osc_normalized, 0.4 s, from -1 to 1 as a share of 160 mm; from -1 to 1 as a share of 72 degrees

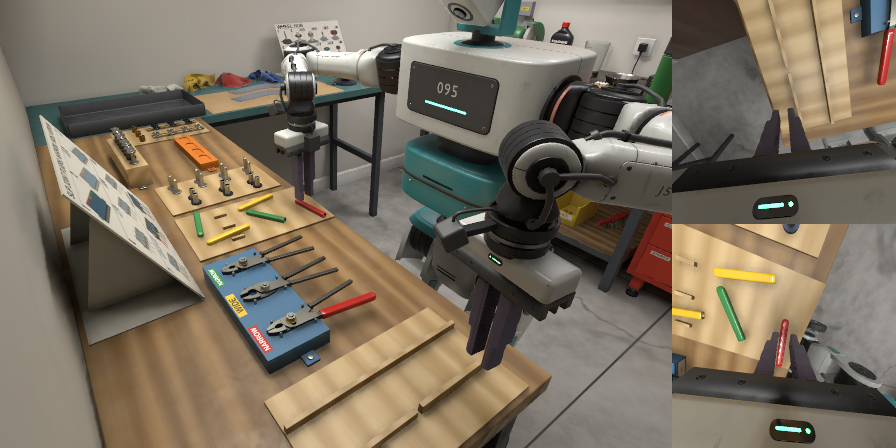R 294 -281 46, 0 0 -100, -99 -17 0, 21. L 402 328 113, 0 0 -100, -13 -99 0, 15. Base. Camera 763 508 521, -50 -69 -53, -81 58 1

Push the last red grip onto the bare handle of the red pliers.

[0.001, 0.000, -0.145, 0.000, 0.000, 0.000, 0.67, 0.000, 0.000, 0.000, 0.000, 0.000, 0.000, 0.76, 0.000, 0.000, 0.000]
